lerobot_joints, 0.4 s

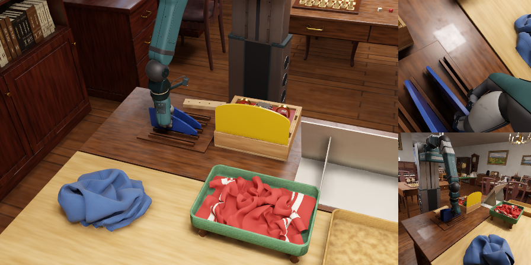R joints 10 92 60 28 -26, 553 -85 61, -58 -17 -80, 77 23 -60, 0, tips 19 44 118, 20 38 70, 5 37 70. Torso joints 936. Base. Camera 1563 618 972, -68 -39 -62, -47 88 -5
{"j1.pos": 9.6, "j2.pos": 91.9, "j3.pos": 60.0, "j4.pos": 28.1, "j5.pos": -26.1, "grip.pos": 0, "thumb_x.pos": 19.2, "thumb_y.pos": 44.2, "thumb_z.pos": 118.5, "index_x.pos": 19.5, "index_y.pos": 37.8, "index_z.pos": 69.7, "middle_x.pos": 5.2, "middle_y.pos": 36.6, "middle_z.pos": 70.0, "t1.pos": 936.2, "forward.pos": 0.0, "left.pos": 0.0, "turn_left.pos": 0.0}

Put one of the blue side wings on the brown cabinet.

{"j1.pos": 9.7, "j2.pos": 89.3, "j3.pos": 62.8, "j4.pos": 27.8, "j5.pos": -26.1, "grip.pos": 0, "thumb_x.pos": 15.5, "thumb_y.pos": 60.1, "thumb_z.pos": 110.5, "index_x.pos": 19.3, "index_y.pos": 36.6, "index_z.pos": 68.7, "middle_x.pos": 4.8, "middle_y.pos": 34.8, "middle_z.pos": 70.1, "t1.pos": 936.1, "forward.pos": -0.1, "left.pos": 0.0, "turn_left.pos": 0.0}
